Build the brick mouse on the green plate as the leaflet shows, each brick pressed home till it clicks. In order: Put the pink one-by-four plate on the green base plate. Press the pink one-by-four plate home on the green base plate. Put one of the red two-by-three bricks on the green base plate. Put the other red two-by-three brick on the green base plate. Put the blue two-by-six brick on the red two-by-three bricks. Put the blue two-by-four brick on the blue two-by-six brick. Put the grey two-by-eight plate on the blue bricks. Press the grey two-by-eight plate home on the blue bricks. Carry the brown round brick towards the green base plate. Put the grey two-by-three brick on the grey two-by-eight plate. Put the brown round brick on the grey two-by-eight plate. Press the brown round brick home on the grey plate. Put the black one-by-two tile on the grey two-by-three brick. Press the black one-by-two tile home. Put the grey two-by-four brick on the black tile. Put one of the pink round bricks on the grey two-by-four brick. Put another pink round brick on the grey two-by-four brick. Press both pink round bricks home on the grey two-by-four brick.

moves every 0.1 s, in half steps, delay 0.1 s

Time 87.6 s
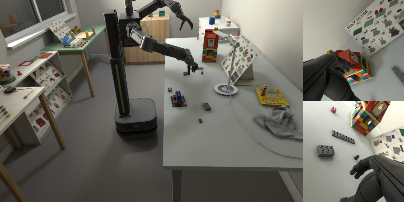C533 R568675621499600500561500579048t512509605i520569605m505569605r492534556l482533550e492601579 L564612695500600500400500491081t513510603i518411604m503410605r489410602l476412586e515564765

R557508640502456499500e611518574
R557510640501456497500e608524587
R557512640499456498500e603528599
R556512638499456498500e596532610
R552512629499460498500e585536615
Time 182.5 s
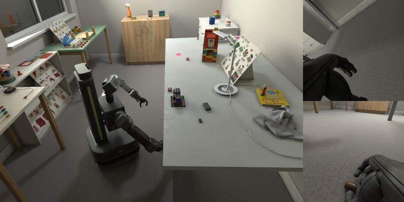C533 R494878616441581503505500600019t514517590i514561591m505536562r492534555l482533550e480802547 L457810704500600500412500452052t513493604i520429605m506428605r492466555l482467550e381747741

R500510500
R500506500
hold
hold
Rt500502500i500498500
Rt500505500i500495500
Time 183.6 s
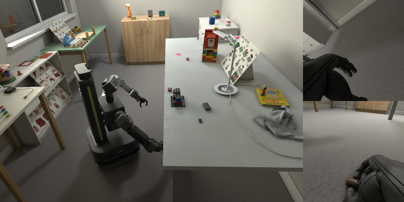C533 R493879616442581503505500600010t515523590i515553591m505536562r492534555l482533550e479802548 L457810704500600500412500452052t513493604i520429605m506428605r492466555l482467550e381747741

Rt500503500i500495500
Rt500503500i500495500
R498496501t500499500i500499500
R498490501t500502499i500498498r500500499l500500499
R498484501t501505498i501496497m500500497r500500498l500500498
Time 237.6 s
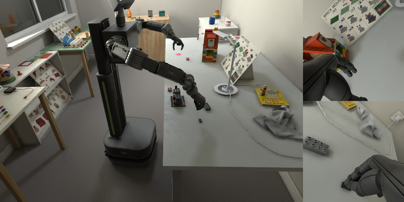C533 R557676493486599503597514479000t514541602i521540605m506540605r492535550l482534546e474591489 L546652690500600500400500501052t513493604i520429605m506428605r492466555l482467550e462604735

R523522454501464497500t503520489i496489494m498489493r499500499l500501499
R513514473501478497500t504522486i495488493m500489492
Rt504523486i496486493m499488493r500500498l500501499
Rt504524485m499488492l500500499
Rt504524485m499488492r500501499l500500499
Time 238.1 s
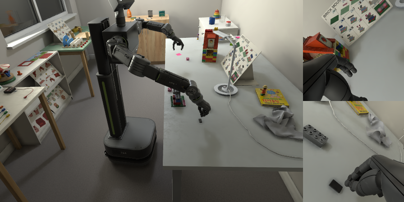C533 R561680485486599501599514500000t513543602i520539604m505539604r492535549l482535545e477601490 L546652690500600500400500501052t513493604i520429605m506428605r492466555l482467550e462604735

Rt503521487i495488494m499489493r500501499
Rt503521487
Rt502515491i496491495m499492495
Rt501511494i496494497m500494497r500499501
Rt501511495m499495497l501500501
Rt504525483i494486492m498487491
Rt504519488i497488494
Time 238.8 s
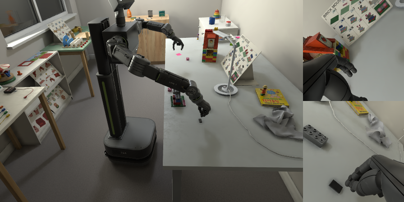C533 R561680485487599501599513500000t512544601i519540605m503538603r492535549l482534544e477601490 L546652690500600500400500501052t513493604i520429605m506428605r492466555l482467550e462604735

Rt503508496i500503501m501491490
Rt501482506i500526505m500493478r500500502l500500501
Rt497455506i498542502m500498468r500498503l500499502
Rt497446503i495542499m500504468r500499505l500498503
Rt498459498m501507482l500499502
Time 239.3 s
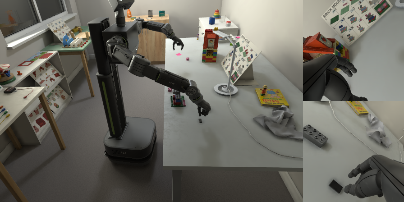C533 R561680485487599501599513499018t512520607i518571608m504529573r492534551l482534546e477601490 L546652690500600500400500501052t513493604i520429605m506428605r492466555l482467550e462604735

Rt502480496i496512496m501505495
Rm501502499r500500502l500500501
Rl500500501
Rl500500502
hold
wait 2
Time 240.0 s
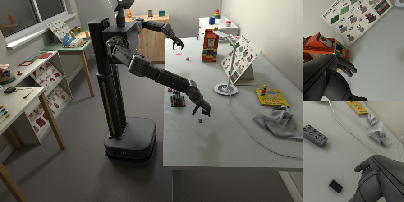C533 R561680485487599501599513500059t512490603i513586605m505536562r492534556l482533550e477601490 L546652690500600500400500501052t513493604i520429605m506428605r492466555l482467550e462604735

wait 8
R499510503t500508501i499495500
R497522506498500501500t500512497i499489493
R498532508498502501500t500515490i500490491
R496536509t500512487i501493488
R497538506t501510490i501493490
R497536506t501511495i501490494
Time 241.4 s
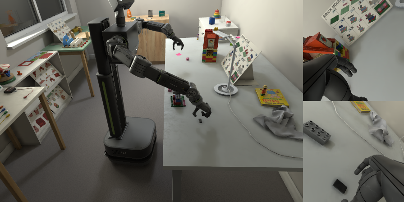C533 R561685486486599500599514499035t513507595i513572597m505536562r492534556l482533550e478604491 L546652690500600500400500501052t513493604i520429605m506428605r492466555l482467550e462604735

R497534504t501510498i501490497
R497530504t500503499i500497499
R498528501t500508498i501492498m500500498r500500498l500500499
R498522501t499500500i500498500m499500500r500500499l500500501
R497518499t500500501m500500501r500500501l500500501
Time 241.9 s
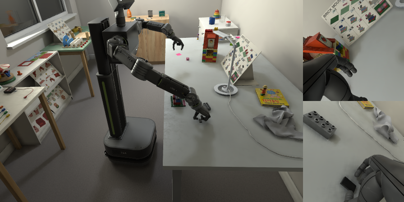C533 R560693487486599500599514499018t514518590i514561591m505536562r492534555l482533550e480608493 L546652690500600500400500501052t513493604i520429605m506428605r492466555l482467550e462604735

R497512499t500499500i500498500m500500501r500500501
Rt501509497i501490497m500500498r500500498l500500498
Rt501514495i502487495l501500498
Rt500498501i499504503m500500501r500500501l501500500
Ri498510504r500500502l500500501
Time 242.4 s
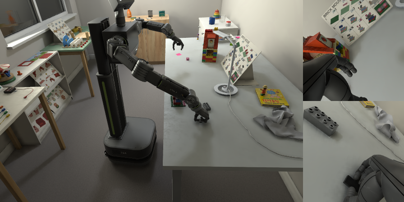C533 R561695487487599500599513499006t514526588i515551588m505536560r492534553l482533549e480610493 L546652690500600500400500501052t513493604i520429605m506428605r492466555l482467550e462604735

Rt500492503i498511505
Rt500500501i499502504
Rt501504500i500498502
Rt501505499i500497501
R497504499t500505500i500496501
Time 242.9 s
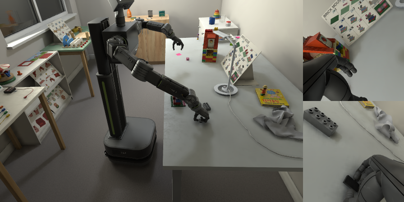C533 R561695487487599500599513499011t514521591i515554591m505536562r492534556l482533550e480610493 L546652690500600500400500501052t513493604i520429605m506428605r492466555l482467550e462604735

R496504500t500504500
Ri500497501
Rt500498500i500501501
Rt500500499i500499500m500500498r500500499l500500499
Rr500500498l500500498
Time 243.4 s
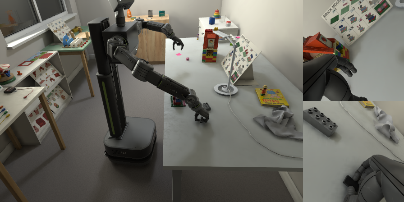C533 R561695487487599500599513498006t514525590i515551590m505536561r492534555l482533549e480610493 L546652690500600500400500501052t513493604i520429605m506428605r492466555l482467550e462604735

Rt500502499i500498500m500500497r500500497
Rl501500498
Rm500500498r500500498
Rm500500498r500501498l500501499
R496504500i500498500l500501499
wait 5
R496500500
R496496500e505490502
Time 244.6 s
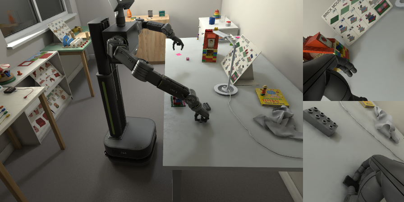C533 R561695487487599500599513498005t514526590i515551590m505536558r492535551l482534546e480610493 L546652690500600500400500501052t513493604i520429605m506428605r492466555l482467550e462604735

R496488500e502486499
R497480499
R497470499t501502499i501497499
R497464499
R498460501
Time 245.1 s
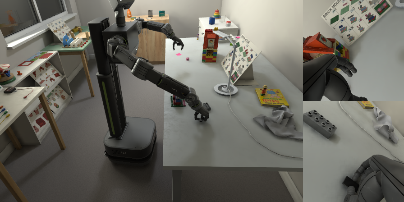C533 R561692487486599500599514498005t514526590i515550591m505536557r492535551l482534546e480607493 L546652690500600500400500501052t513493604i520429605m506428605r492466555l482467550e462604735

R498460501i500498499
R498470501
hold
hold
hold
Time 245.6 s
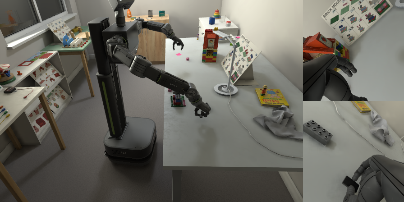C533 R560685487486599500599514498005t515526590i515550591m505536557r492535551l482534546e478603491 L546652690500600500400500501052t513493604i520429605m506428605r492466555l482467550e462604735

hold
R491480509501500502500
R483462523
R469446544504500503500
R459442563506500503500e460464476
R451440577506500503500
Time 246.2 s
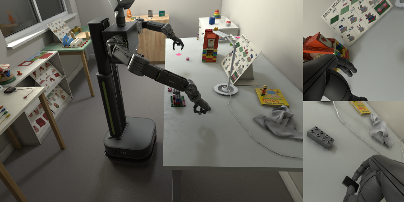C533 R558680491485599501599515499005t515526590i515550591m505536557r492535551l482534546e475599489 L546652690500600500400500501052t513493604i520429605m506428605r492466555l482467550e462604735

R447440583507500505500
R445444587507500505500
R442450590510500506500
R439466594510498506500t499502500i500497499
R437482598510498506500
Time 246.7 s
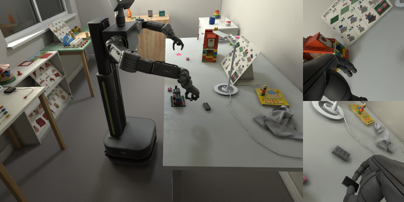C533 R547668509483598506599517499005t515526590i515550591m505536557r492535551l482534546e465592484 L546652690500600500400500501052t513493604i520429605m506428605r492466555l482467550e462604735

R434496601510498506500e489494497
R434500601510500506500e497494499
R437500598510500506500
R442502590508500507500
R451510574507498505500
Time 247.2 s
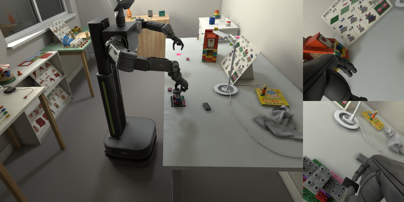C533 R532665533479597513598521501005t514525591i515549591m505536557r492535551l482534546e463591483 L546652690500600500400500501052t513493604i520429605m506428605r492466555l482467550e462604735

R464518556
R479518532
R490516515503500501500
hold
hold
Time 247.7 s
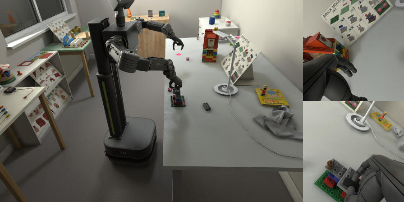C533 R526669542477596515597523502005t514525591i515549591m505536557r492535551l482534546e465593484 L546652690500600500400500501052t513493604i520429605m506428605r492466555l482467550e462604735

hold
hold
R499500498505504502500
R501502497513510502500
R501502497515512503500
R499504498515512503500
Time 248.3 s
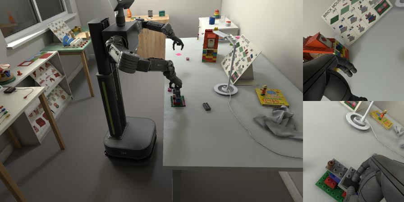C533 R526669542477595519597523501005t514525591i515549591m505536557r492535551l482534546e464593484 L546652690500600500400500501052t513493604i520429605m506428605r492466555l482467550e462604735

R498504501510508501500
R498506501
R498508501
R498508501
hold
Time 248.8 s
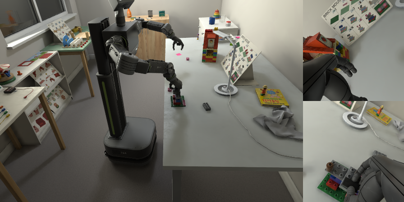C533 R527670542477594526597525497005t514525591i515549591m505536557r492535551l482534546e463595483 L546652690500600500400500501052t513493604i520429605m506428605r492466555l482467550e462604735

hold
R497504499t501504499
R496504500
hold
R498504501
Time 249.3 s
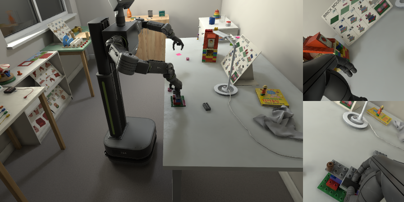C533 R527671543477594526597524497005t514525591i515549590m505536557r492535551l482534546e463595483 L546652690500600500400500501052t513493604i520429605m506428605r492466555l482467550e462604735

R500504500
hold
R499504498
R496504497
hold
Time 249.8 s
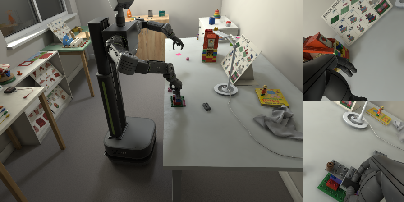C533 R527671543477594526597524497005t514525592i516548590m505536557r492535551l482534546e463595483 L546652690500600500400500501052t513493604i520429605m506428605r492466555l482467550e462604735

R495504498
R496504500
R497504499
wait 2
Rt500502499i500499500
R497502499t500501500i500501500
Rt500499500
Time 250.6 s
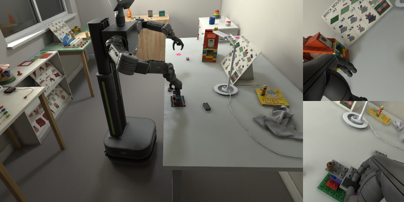C533 R527671543477594526597524497005t514525592i516548590m505536557r492535551l482534546e463595483 L546652690500600500400500501052t513493604i520429605m506428605r492466555l482467550e462604735

Rt500498500i500502500
Rt500497500i499503501
Rt500496500i499504501
Rt499493500i498513501m500500502r500500502l500500501
Ri498516501r500499502l500499502
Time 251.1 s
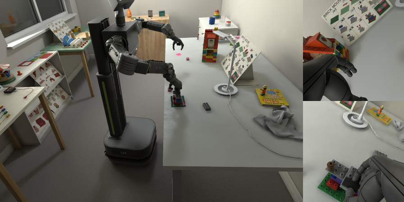C533 R526671543477594526597524497009t514521592i515550589m505536557r492535551l482534546e463595483 L546652690500600500400500501052t513493604i520429605m506428605r492466555l482467550e462604735

Rt500497499i498516502m500499503r500499503l500499502
Ri498512502m500500503r500500502l500499502
Ri498509502r500500502
R499502498l500500501
Ri499506503l500500501
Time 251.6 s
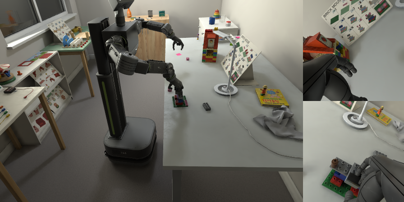C533 R526671543478594526597524497020t514517591i514563590m505536562r492534555l482533549e463595483 L546652690500600500400500501052t513493604i520429605m506428605r492466555l482467550e462604735

R499500498i499505503
R497496499498500501500i499504503
R497490499496500497500
R496486502484498488500i499502502
R493480504471496475500e504494503
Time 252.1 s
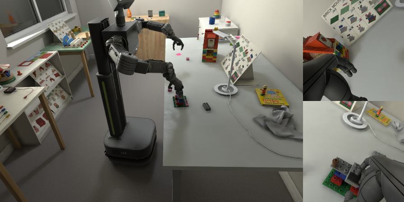C533 R526670542479595523598522497022t514517591i513567593m505536562r492534555l482533550e463595483 L547652690500600500400500501052t513493604i520429605m506428605r492466555l482467550e462604735

R494480506461496466500i500498500e508496502
R494482506464496467500i501496499
R497488506475496475500i501495499
R499494503486498487500t500501500i501496499
Ri500498499
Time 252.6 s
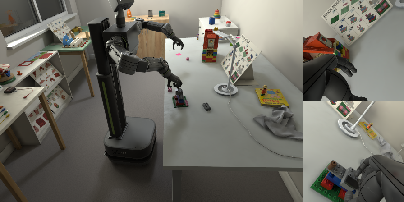C533 R526667543499600501600501497020t514517591i514563592m505536562r492534555l482533550e464595484 L546652690500600500400500501052t513493604i520429605m506428605r492466555l482467550e462605735

hold
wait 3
Rt500499501i500501502m500500501
Rt500495506i500507508m499501510
Rt501486513i501517513m499511529
Rt501477512i504523510m499537540
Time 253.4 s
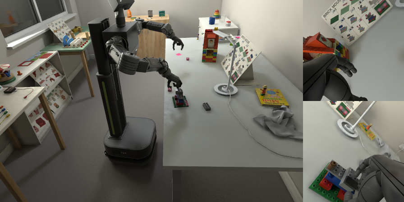C533 R526667543499600500600501497024t514515595i513567598m505536569r492534555l482533550e465595484 L546652690500600500400500501052t513493604i520429605m506428605r492466555l482467550e462605735

Rt501477505i504519503m501549530
Rt498486500i505508500m501540513
Ri503502499m501521501
hold
Ri501501500
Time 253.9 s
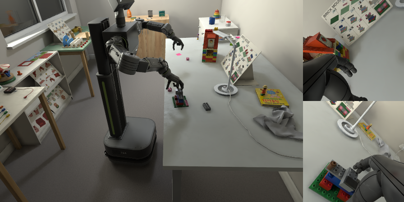C533 R526667543499600500600501497081t513490603i519588604m505588605r492534555l482533550e465595484 L546652690500600500400500501052t513493604i520429605m506428605r492466555l482467550e462605735

R500498500t500505501i501492501m500494500
R504498498501498502500t500510501i500486501m500488500
R506498499t500515501i500486501m500488500
R508498498t500512500i500489500m500488500
R508498498500498500500t500511500i500488500m500488500
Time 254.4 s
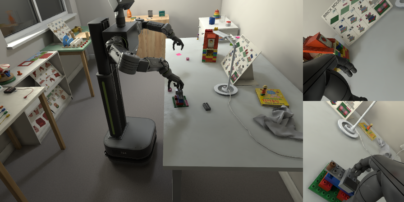C533 R528667543498600500600502498057t513504605i520573606m505575605r492534555l482533550e465594484 L546652690500600500400500501052t513493604i520429605m506428605r492466555l482467550e462605735

R510498497501496502500t500512500i500489500m500488500
R510498497t500512500i500488500m500488500
R508496498501496502500t500511500i500494500m500488500
R508496498t500509500i500494500m500495500
R508498498499498503500t500503500i500496500m500496500
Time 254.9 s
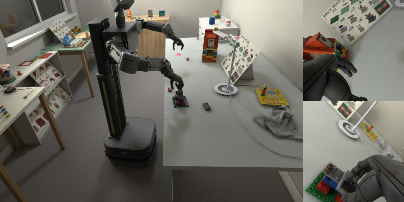C533 R530666542497600501600503500027t513519605i520559606m505558606r492534555l482533550e466594484 L546652690500600500400500501052t513493604i520429605m506428605r492466555l482467550e462605735

R512498498499496503500i500498500
R521498498500494504500t500506499i500496499m500495499
R522498495500494504500t500502500i500499500m500499500
R514498497
R505498497500498500500i500501500
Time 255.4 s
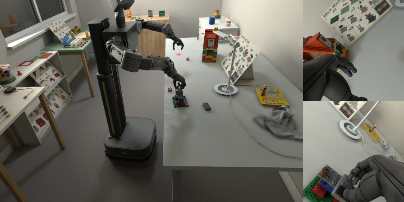C533 R534666541494600500600506503018t513524604i520554605m505554605r492534555l482533550e468593485 L546652690500600500400500501052t513493604i520429605m506428605r492466555l482467550e462605735

hold
hold
hold
R498504501
R498510501
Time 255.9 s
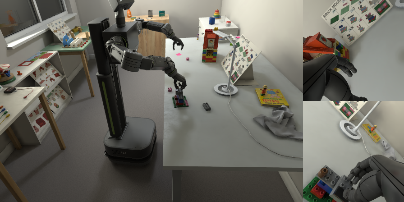C533 R534666541494600500600506504019t513523605i520555605m505555605r492534555l482533550e468592486 L546652690500600500400500501052t513493604i520429605m506428605r492466555l482467550e462605735

R498512501
R499512498
R499514498
R499516498
R497518499
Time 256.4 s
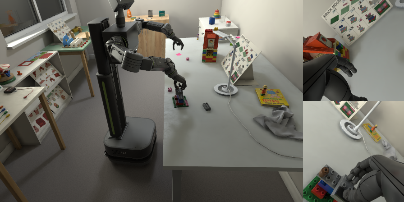C533 R534668542494600500600506504020t513523605i520555605m505555605r492534555l482533550e469593486 L546652690500600500400500501052t513493604i520429605m506428605r492466555l482467550e462605735

R497520499t500501500
hold
hold
R498512496m501501500e503498501
R496502497
R498490496499498498500t501501500i500501500
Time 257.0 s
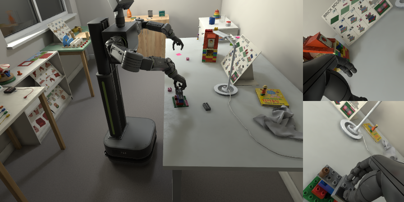C533 R534668542494600500600506504019t512523604i520555605m505555605r492534555l482533550e470593486 L546652690500600500400500501052t513493604i520429605m506428605r492466555l482467550e462604735

R497480499t501501500m500501500
R498478501
Rm499500500
R497494499
hold
